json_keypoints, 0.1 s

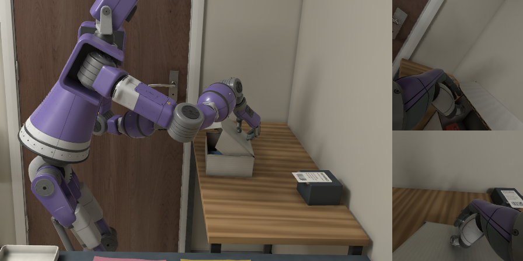R 584 -6 133, -7 50 -86, 92 -29 -24, 22, tips 15 29 125, 21 65 125, 4 66 125, -12 66 122. L 498 121 116, 91 -30 -29, -36 -92 -15, 22, tips 15 -28 124, 21 -65 125, 4 -65 125, -12 -66 122. Base. Camera 111 -1710 748, 16 93 -33, 99 -15 6
{"right": {"points": [592.0, -65.3, 237.0, 564.6, 0.6, 138.2, 603.4, -11.8, 128.1], "thumb": [15.0, 28.7, 124.7], "index": [21.2, 65.5, 125.2], "middle": [4.1, 66.0, 125.4], "ring": [-12.3, 65.7, 121.9]}, "left": {"points": [389.6, 157.2, 151.2, 491.0, 101.6, 112.9, 505.8, 140.1, 119.0], "thumb": [14.8, -28.4, 124.4], "index": [21.3, -65.3, 125.4], "middle": [4.4, -65.0, 124.9], "ring": [-12.1, -65.7, 121.6]}, "base": [0.0, 0.0, 0.000]}

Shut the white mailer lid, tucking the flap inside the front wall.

{"right": {"points": [590.6, -64.4, 235.0, 562.0, 1.7, 136.5, 603.0, -11.4, 125.8], "thumb": [14.1, 26.4, 124.2], "middle": [3.3, 66.4, 125.4], "ring": [-12.3, 65.9, 122.0]}, "left": {"points": [389.6, 157.2, 151.1, 491.0, 101.6, 112.8, 505.9, 140.2, 118.9], "thumb": [14.7, -28.5, 124.4], "index": [21.3, -65.2, 125.4], "middle": [4.4, -65.1, 124.9], "ring": [-12.0, -65.4, 121.5]}, "base": [0.0, -0.1, 0.000]}
